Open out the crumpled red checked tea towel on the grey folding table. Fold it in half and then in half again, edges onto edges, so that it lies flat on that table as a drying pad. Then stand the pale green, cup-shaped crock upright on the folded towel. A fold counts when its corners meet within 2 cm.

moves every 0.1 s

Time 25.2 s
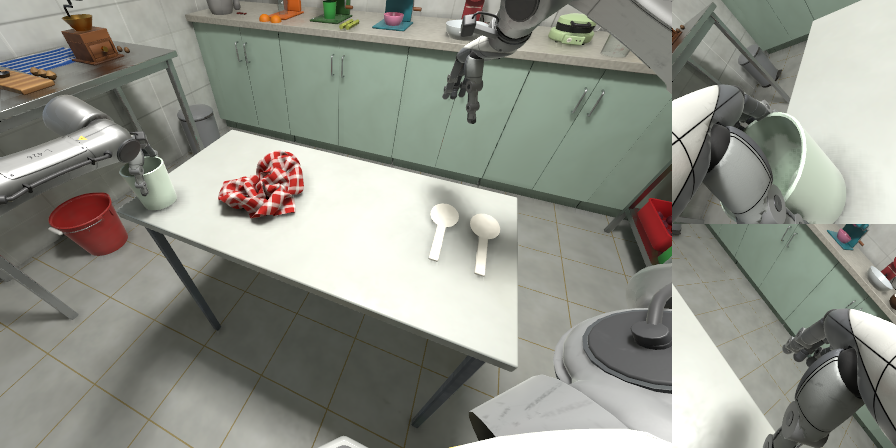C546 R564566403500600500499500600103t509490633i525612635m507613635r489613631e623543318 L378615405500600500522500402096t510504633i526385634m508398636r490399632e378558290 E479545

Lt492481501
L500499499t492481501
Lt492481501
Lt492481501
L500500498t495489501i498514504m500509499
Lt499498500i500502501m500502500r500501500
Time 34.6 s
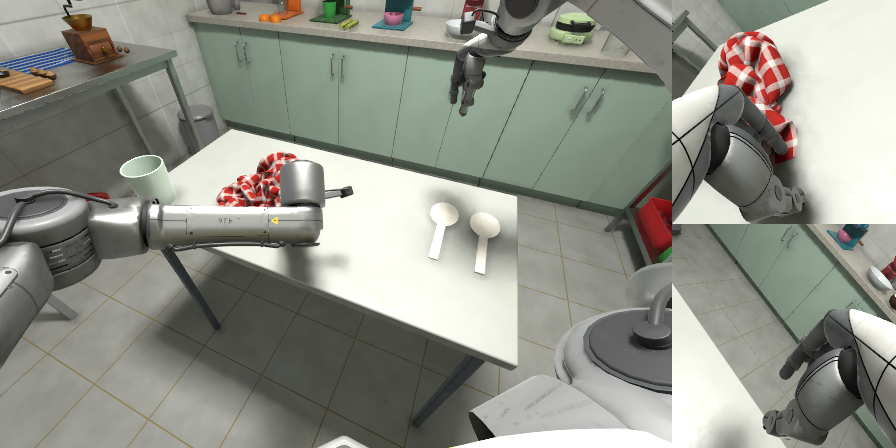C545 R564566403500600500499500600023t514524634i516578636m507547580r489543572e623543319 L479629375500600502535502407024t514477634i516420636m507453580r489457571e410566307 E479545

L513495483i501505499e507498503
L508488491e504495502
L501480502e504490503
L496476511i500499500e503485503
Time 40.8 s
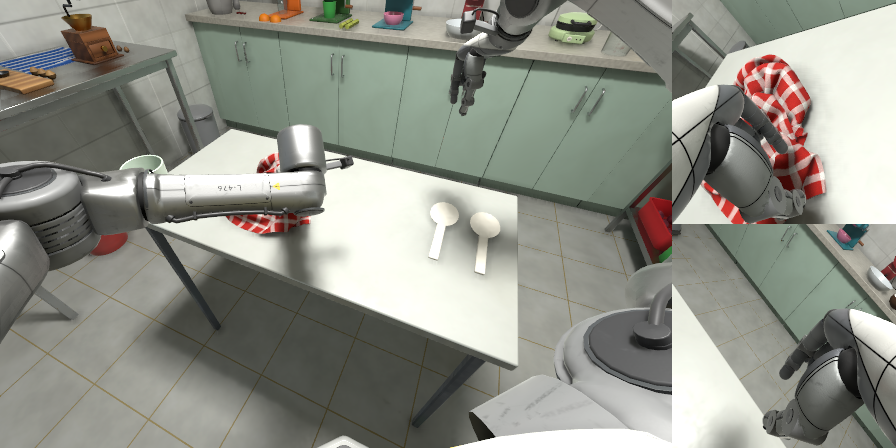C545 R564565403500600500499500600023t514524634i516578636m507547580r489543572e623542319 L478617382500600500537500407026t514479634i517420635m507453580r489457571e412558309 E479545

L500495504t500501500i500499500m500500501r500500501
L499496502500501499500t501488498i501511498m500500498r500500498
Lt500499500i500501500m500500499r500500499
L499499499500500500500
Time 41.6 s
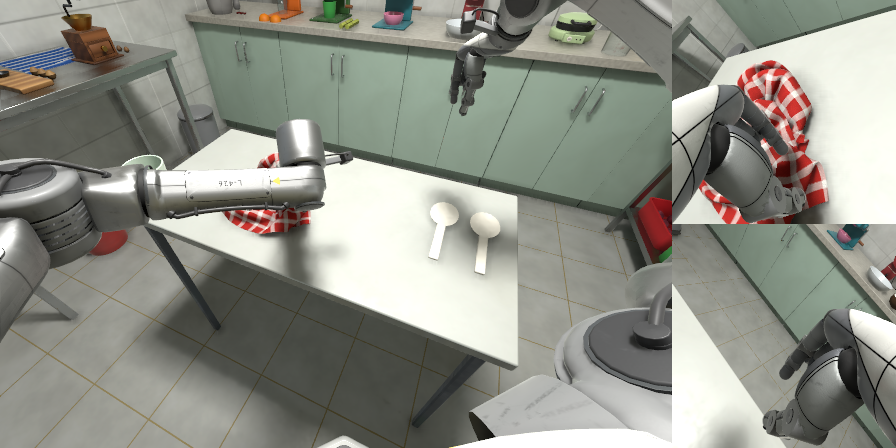C545 R564565403500600500499500600023t514524634i516578636m507547580r489543572e623542319 L478616384500600500536500407024t514477634i516421635m507453580r489457571e412558309 E479545

L496514503500502500500
L495519503501503500500
L495521503e501511499
L497520501
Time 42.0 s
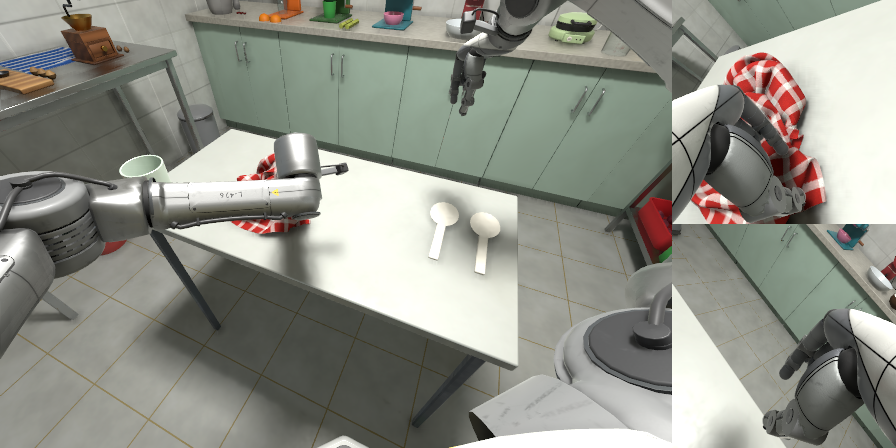C545 R564565403500600500499500600023t514524634i516578636m507547580r489543572e623542319 L476624386500600500533500406024t514477634i516421635m507453580r489457571e412562308 E479545

L499515500
L500512499
L499508499
L499504498
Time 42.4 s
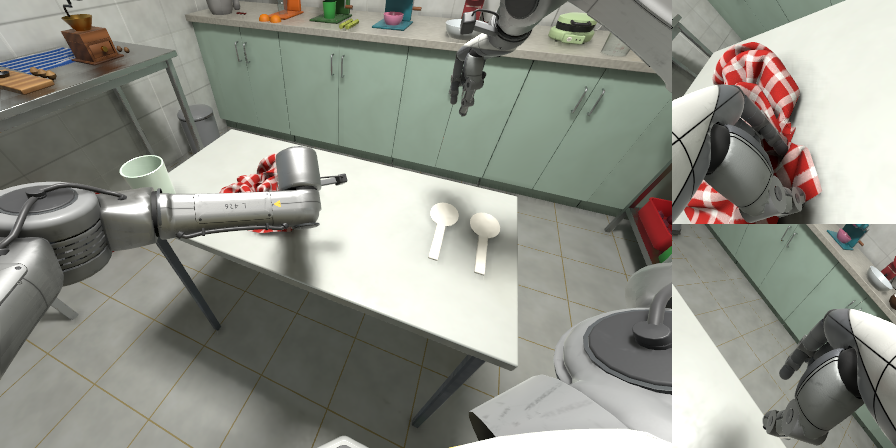C545 R564566403500600500499500600023t514524634i516578636m507547580r489543572e623542319 L476629386500600501533501406023t514477634i516422635m507453580r489457571e413565308 E479545

hold
hold
Lt501497500
Lt501494500i500504500
hold
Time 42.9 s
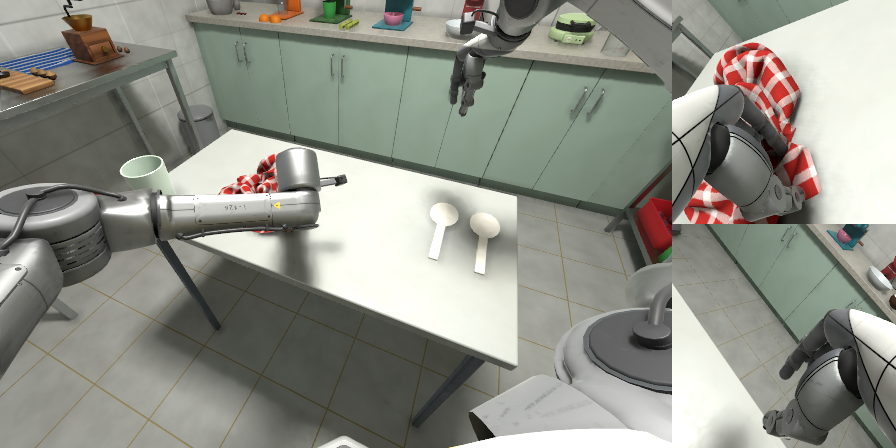C545 R564566403500600500499500600023t514524634i516578636m507547580r489543572e622543319 L476629386500600502533502406021t514475634i516422635m507453580r489457571e412565308 E479545

Lt501495500
Lt501496500i500504500
Lt501496500
L500503498t501496500i500504500
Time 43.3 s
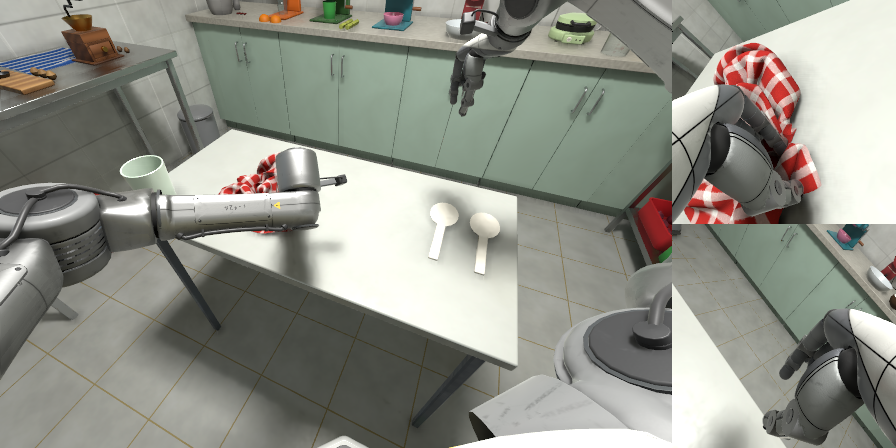C545 R564566403500600500498500600023t514524634i516578636m507547580r489543572e622543319 L476629387500600502533502406015t515469634i516423635m507453580r489457571e412565308 E479545

Li500504500
Lt501496500i500505500
hold
Lt500496500i500505500
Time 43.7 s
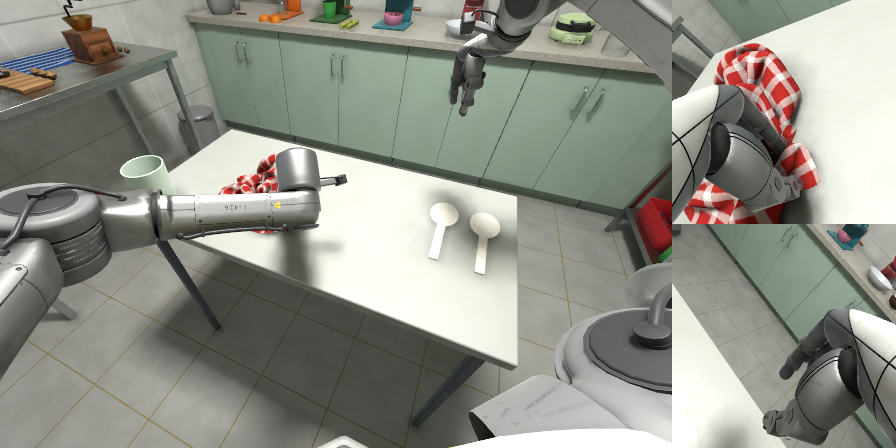C545 R564566403500600500499500600023t514524634i516578636m507547580r489543572e623543319 L476629387499600502533502406010t516465634i516425636m507453580r489457571e412565308 E479545

Lt500496500i500506500
Li500501500
Lt501496500
Lt501496500
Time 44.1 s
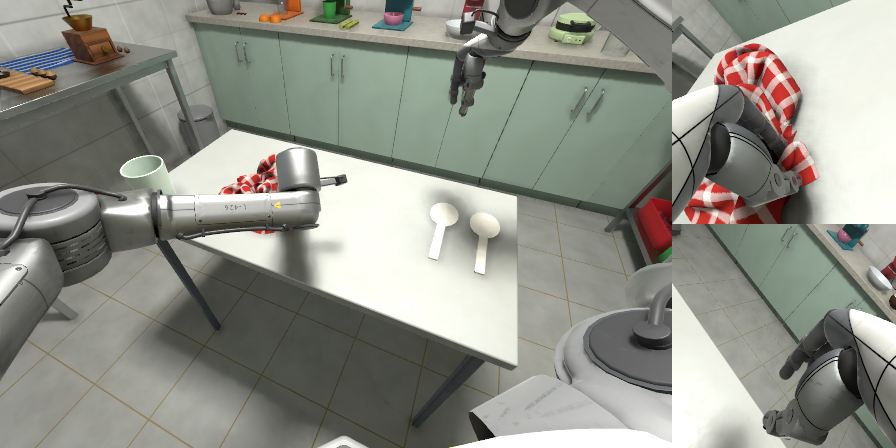C545 R564566403500600500499500600023t514524634i516578636m507547580r489543572e623543319 L476629387499600502533502406006t517461634i516425636m507453580r489457571e412565308 E479545

Lt501496500
Lt501496500
Lt501496500
Lt501496500
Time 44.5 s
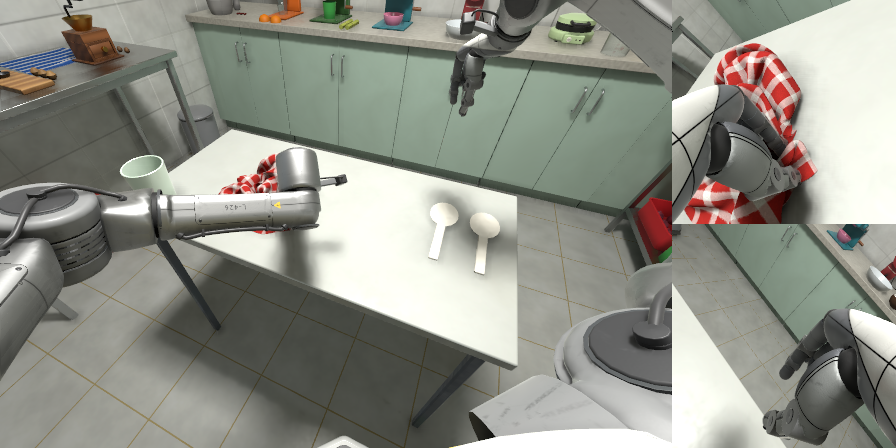C545 R564566403500600500499500600023t514524634i516578636m507547580r489543572e622543319 L476629387499600502533502406002t517457635i516425636m507453580r489457571e412565308 E479545

Lt501495500
Lt501495500
Lt501494500
Lt501495498i501507499
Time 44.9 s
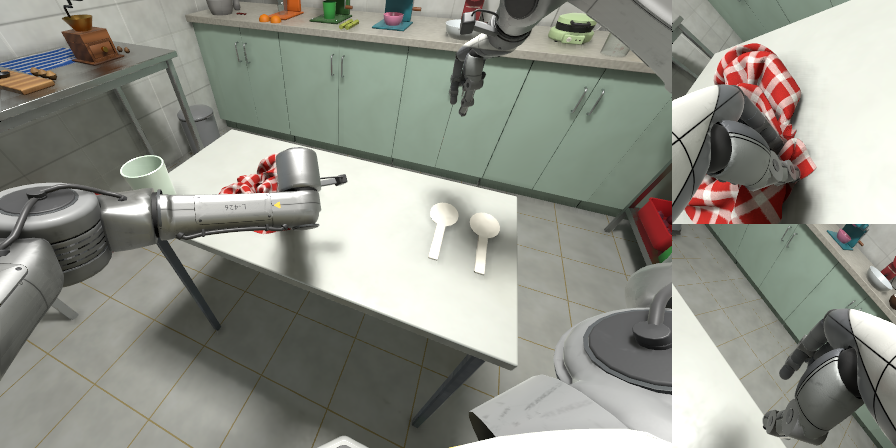C545 R564566403500600500499500600023t514524634i516578636m507547580r489543572e622543319 L476629387500600502533502406000t518453635i516425636m507453580r489457571e412565308 E479545

Lt501489495i502513497m500500497r500500497
Lt502485494i503518496
Lt501487495i502516496m500500496r500500497
L500502498t501487495m500500497r500500497
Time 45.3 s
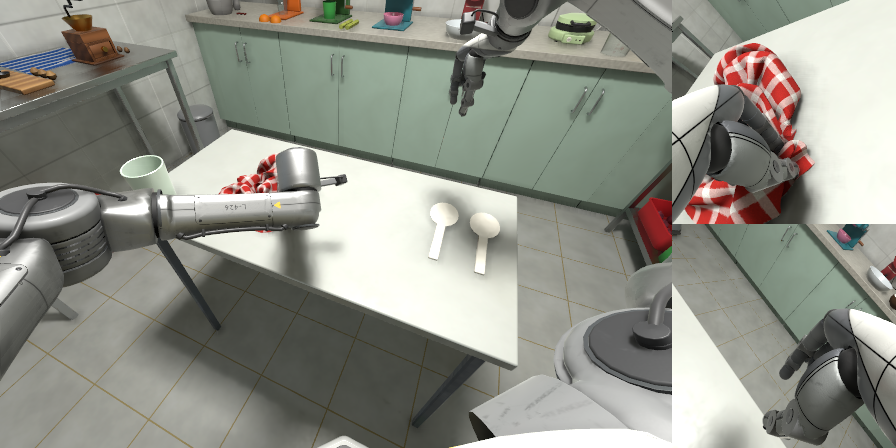C545 R564566403500600500499500600023t514524634i516578636m507547580r489543572e622543319 L476629387500600502533502406000t518450634i516428635m507453576r489456568e413565308 E479545

L500499498t501488495m500500497r500500497
L499493498t501488495m500500497r500500497
L499485498t501489495m500500497r500499497
L500476498t501489496m500500497r500499497
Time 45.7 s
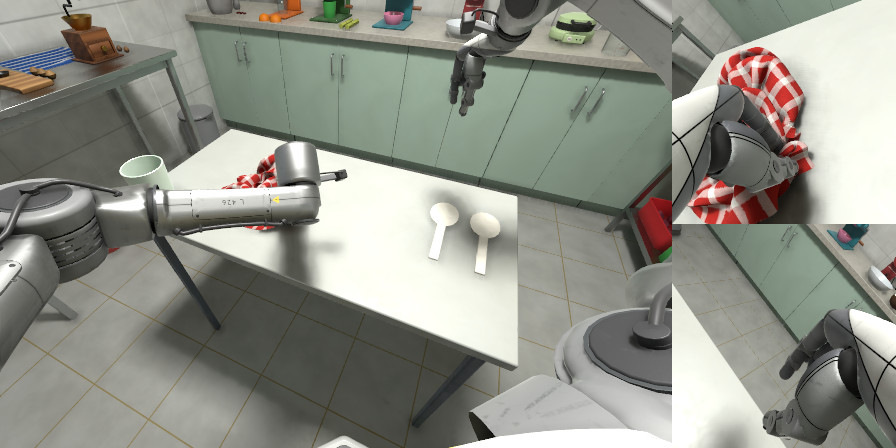C546 R564566403500600500498500600023t514524634i516578636m507547580r489543572e623542319 L476625386500600501533501406000t519448633i516429635m507453573r489456564e412564308 E479545

L502468498t500490496m500500497r500499497e502482503
L503463497t500490496m500500497r500499497e503477504
L504460497t500490496m500499497e503477503
L504461497499501500500t500490496r500499499e503479502
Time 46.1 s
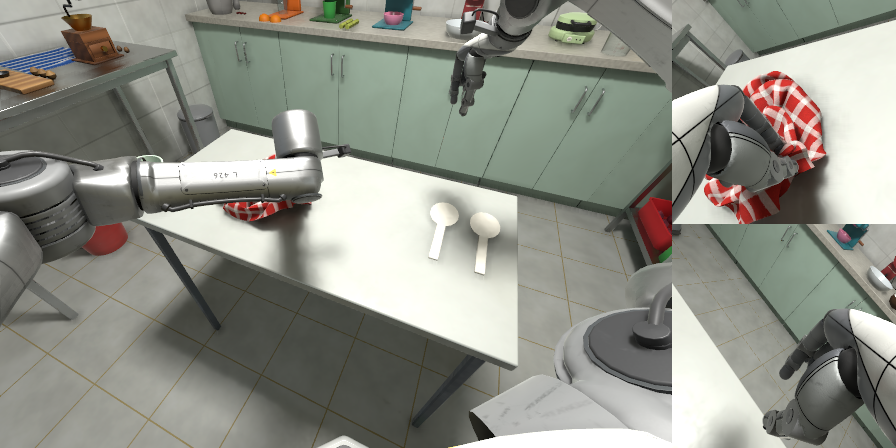C545 R564566403500600500499500600023t514524634i516578636m507547580r489543572e623543319 L477610385500600501533501405000t519448633i516429635m507452569r489455561e411555309 E479545

L504468498t500490496r500499499e505481503
L503478498t500490496m500499499
L501487498t500490496
Lt500490496
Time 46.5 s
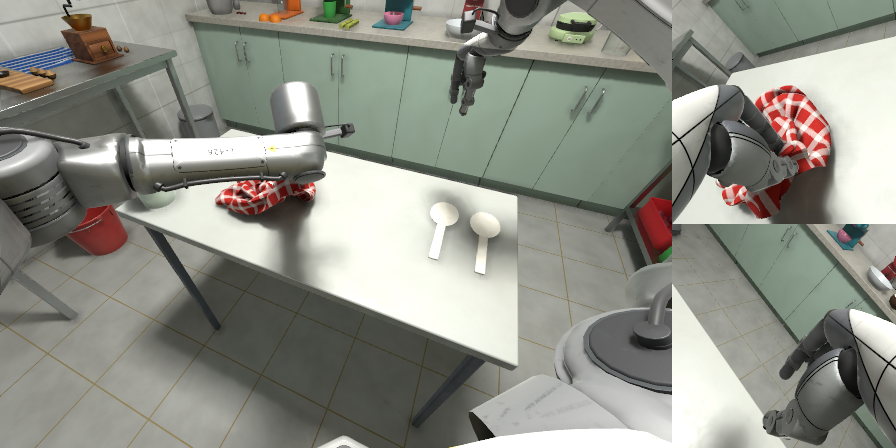C545 R564565403500600500498500600023t514524634i516578636m507547580r489543572e622542319 L479602385500600500532500405000t519448633i516429635m507451568r489454560e412549309 E479545

Lt500490496
Lt500490496
L500498499t501486494i503518495m500500501r500500501
L500490499502500500500t503473486i506531488m500501502
L501480499504501501500t505463477i508540480m500501501
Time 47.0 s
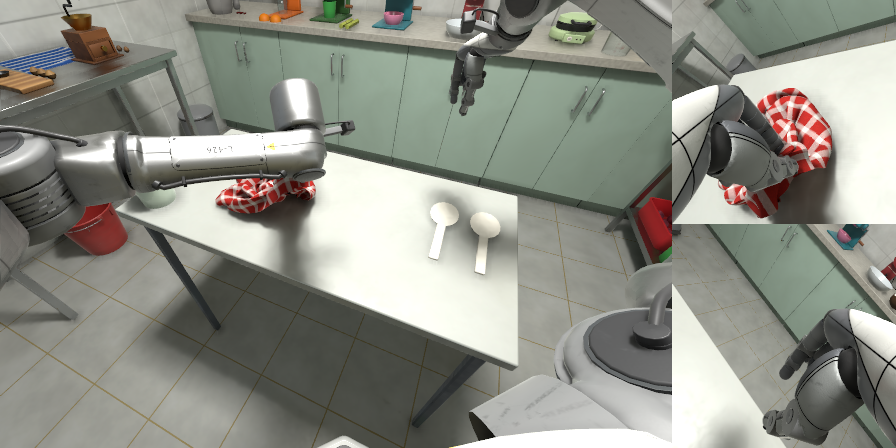C546 R564565403500600500499500600023t514524634i516578636m507547580r489543572e623542319 L479600385500600502532502405000t519447633i516430635m507452569r489454561e412548309 E479545

L502467499505502501500t505463476i508541479
L503457498506503502500t505464477m500499499e501476499
L503451498508503502500t504465477r500500499e500473498
L503446499509503502500t504465478e500472497
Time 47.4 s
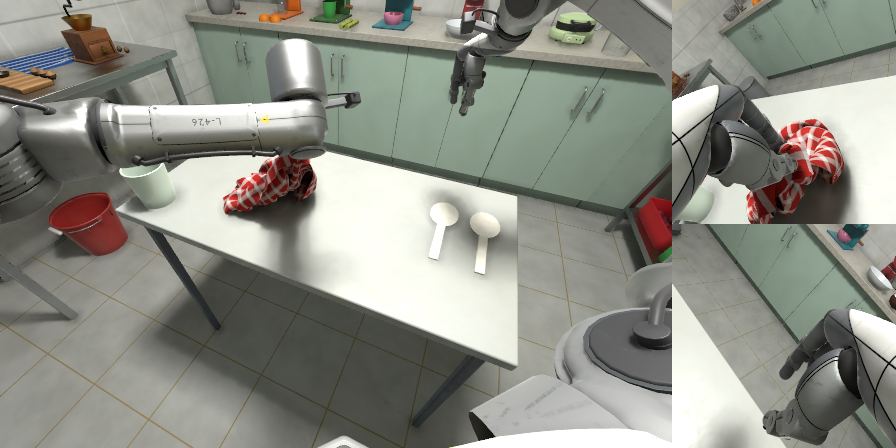C545 R564566403500600500499500600023t514524634i516578636m507547580r489543572e623543319 L480582386497599512528513405000t519445632i516429635m507451568r489454561e411539308 E479545

L504444499509504502500t504465478e500473496
L504443498509504502500t504466478e503471496
L504443498509504502500t504466478
L504444498508504503500t504466478
